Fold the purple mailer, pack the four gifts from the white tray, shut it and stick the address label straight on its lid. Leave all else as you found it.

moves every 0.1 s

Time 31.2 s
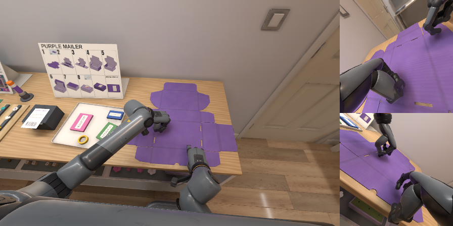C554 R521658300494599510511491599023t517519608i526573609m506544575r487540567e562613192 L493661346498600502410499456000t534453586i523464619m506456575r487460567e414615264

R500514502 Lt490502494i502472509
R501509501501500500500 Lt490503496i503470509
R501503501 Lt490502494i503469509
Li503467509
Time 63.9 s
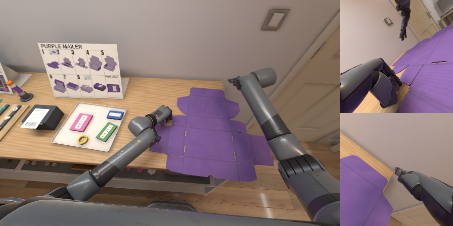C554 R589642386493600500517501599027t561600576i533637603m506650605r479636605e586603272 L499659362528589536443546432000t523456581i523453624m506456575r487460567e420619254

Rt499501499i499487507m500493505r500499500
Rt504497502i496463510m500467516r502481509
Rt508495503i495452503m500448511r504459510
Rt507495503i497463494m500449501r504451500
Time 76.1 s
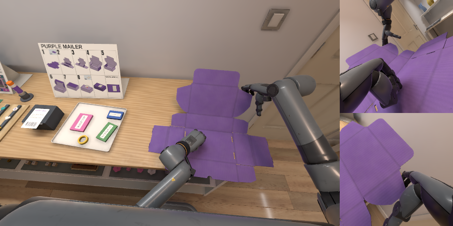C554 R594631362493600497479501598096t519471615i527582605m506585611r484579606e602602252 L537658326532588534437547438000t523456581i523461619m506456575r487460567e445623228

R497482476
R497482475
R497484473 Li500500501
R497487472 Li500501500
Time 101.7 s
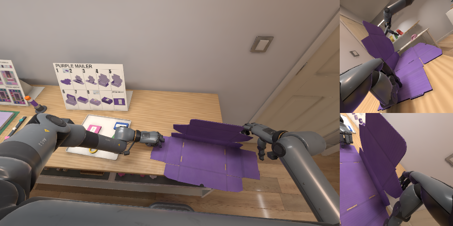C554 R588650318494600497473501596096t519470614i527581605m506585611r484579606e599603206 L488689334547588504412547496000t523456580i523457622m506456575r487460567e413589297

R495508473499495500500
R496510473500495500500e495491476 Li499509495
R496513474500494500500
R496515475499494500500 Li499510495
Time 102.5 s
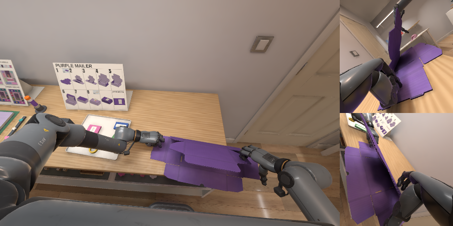C554 R585662295494600496458501591096t519470614i527581605m506585611r484579606e596594188 L488688334547588504412547496000t523456581i523457622m506456575r487460567e412589297

R497524481499494500500
R496524483498494500500
R490522486496494498500
R484520490494495496500
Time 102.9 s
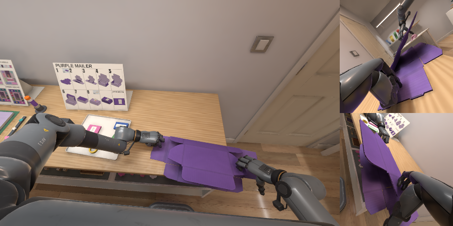C554 R584670288495600494451503587096t519470614i527581604m506585611r484579606e596592187 L488688334547588504412547496000t523456581i523457622m506456575r487460567e412589297

R482517500493497496500
R484515509494499496500e491520514 Li499509495
R486514514495500496500
R486514516495500497500
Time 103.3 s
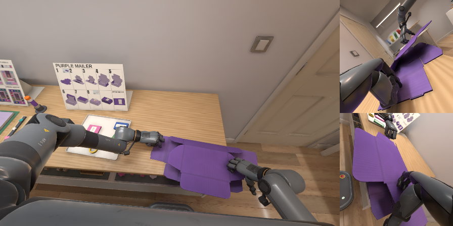C554 R577678289502599485449514585095t519470614i527581604m506583610r484579606e593599192 L488688334547588504412547496000t523456581i523458622m506456575r487460567e413589297

R487514521496500497500
R487513526496500497500
R487513528496500498500
R488512526497500498500
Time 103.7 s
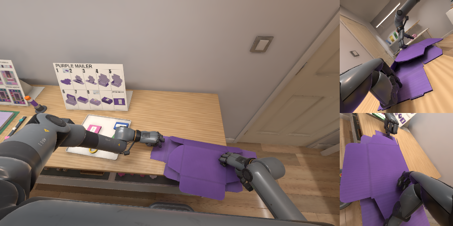C554 R571683298505598479449520584094t519470614i527581605m506581610r484579606e591608203 L488688335547588504412547496000t523456581i523458622m506456575r487460567e413589298

R492508516
R496507506
hold
R499506501 Li500506497
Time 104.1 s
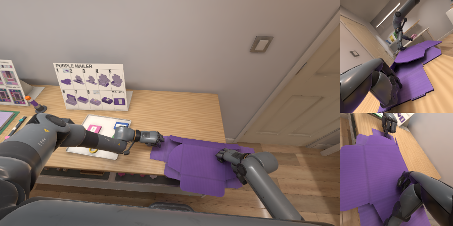C554 R570684303506598480450520584092t519470614i527581605m506577608r484579606e590610207 L488688335547588505412547496000t523456581i523460621m506456575r487460567e413589298

hold
hold
hold
Li500505497
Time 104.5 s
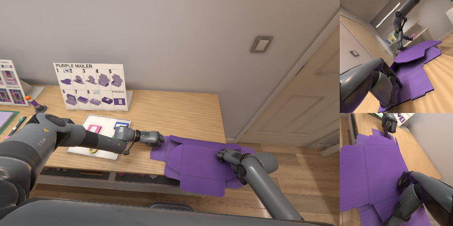C554 R570684302506598481450520584092t519470614i527581605m506577608r484579606e590610206 L488688335547588504412547496000t523457581i523460621m506456575r487460567e413589298

hold
hold
hold
hold
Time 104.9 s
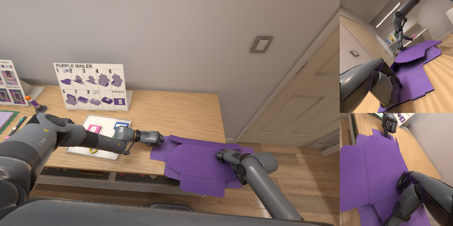C554 R570684302506598480450520584092t519470614i527581605m506577608r484579606e589610206 L488688335547588504412547496000t523456581i523460621m506456575r487460567e413589298

hold
hold
hold
hold
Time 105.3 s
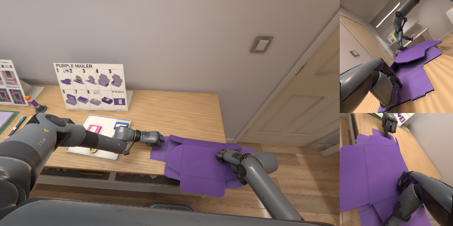C554 R570684302506598480450520584092t519470614i527581605m506577608r484579606e590610206 L488688335547588504412547496000t523456581i523460621m506456575r487460567e413589298

hold
hold
hold
hold
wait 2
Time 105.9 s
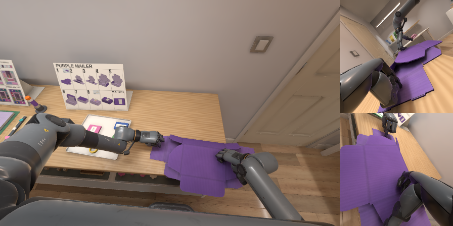C554 R570684302506598480450520584092t519470614i527581605m506577608r484579606e590610206 L488688335547588504412547496000t523456581i523460621m506456575r487460567e413589298

Li500506497
hold
hold
hold
hold
hold
Li500505497
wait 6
Li500506497
hold
hold
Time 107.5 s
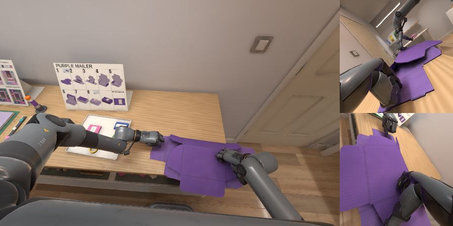C554 R570684302506598480450520584092t519470614i527581605m506577608r484579606e590610206 L488688335547588504412547496000t523456581i523460621m506456575r487460567e413589298

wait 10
Li500505497
hold
hold
hold
hold
Li500506497
hold
hold
hold
hold
R505500495499498500500
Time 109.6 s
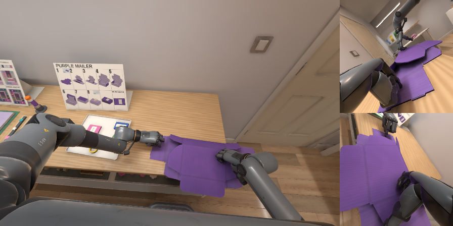C554 R570684302506598480449520584093t519470614i527581605m506578608r484579606e590610206 L488688335547588504412547496000t523456581i523460621m506456575r487460567e413589298

R510495487500497501500
R514492483500497502500
R515489481501498502500
R520483479505499504500e509476473
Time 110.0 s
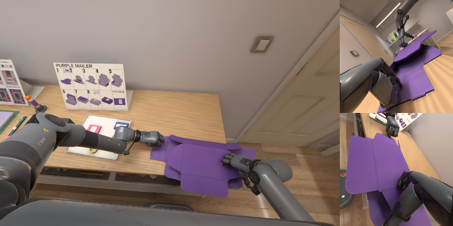C554 R575680294503599483446516582096t519470614i527581605m506585610r484579606e594603199 L488688334547588504412547496000t523456581i523460621m506456575r487460567e412589297

R524477480507500506500 L498509499
R523475495508503506500 L498508499
R520476514507506505500 L498507499
R513475525504507503500
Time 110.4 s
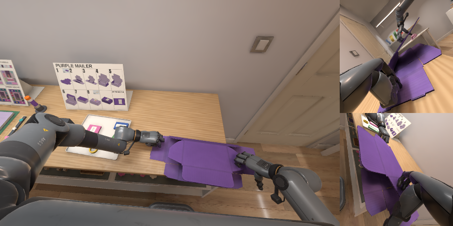C554 R583670292496600494449503586096t519470614i527581605m506585611r484579606e597594191 L488688334547588504412547496000t523456581i523460621m506456575r487460567e412589297

R506471529502507501500
R503471530500508500500
R503474532500508500500
R504478534500508500500
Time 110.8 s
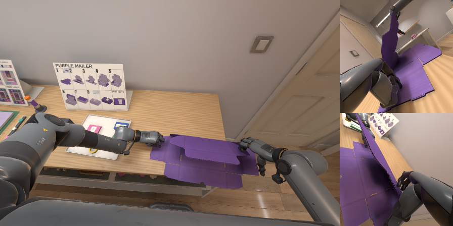C554 R586657307494600496460501592096t519470614i527581605m506585611r484579606e599598197 L488688334547588504412547496000t523456581i523460620m506456575r487460567e412589297

R505481536500508500500 Li500505497
R504485539500508500500
R504489541500507500500
R504494541500507500500e498515536
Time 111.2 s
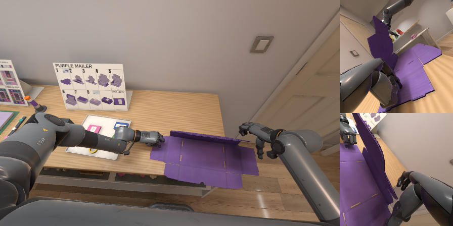C554 R588652321493600496469501595096t519470614i527581605m506585611r484579606e600603210 L488688334547588504412547496000t523456581i523460620m506456575r487460567e412589297

R504498541500508499500
R504501540500508499500
R503504538500507500500
R504507535501504500500
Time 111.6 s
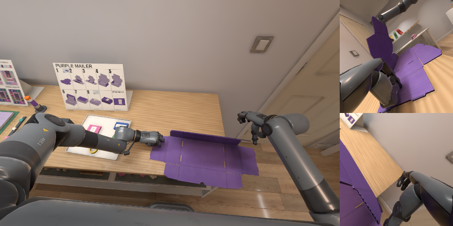C554 R590652339493600496481502598096t519470614i527581605m506585611r484579606e599609225 L488688334547588504412547496000t523456581i523460620m506456575r487460567e412589297

R506509532
R516507521 Li500506497
R526505510500499500500
R533503504500498499500
